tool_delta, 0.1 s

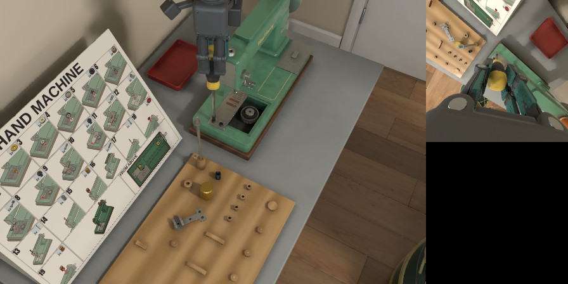R -4 596 606, 0 100 0, 13 0 99, 28. Base. Camera 840, -1 82 57, 100 1 0

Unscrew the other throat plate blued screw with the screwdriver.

R500500502501500450472 B500500500
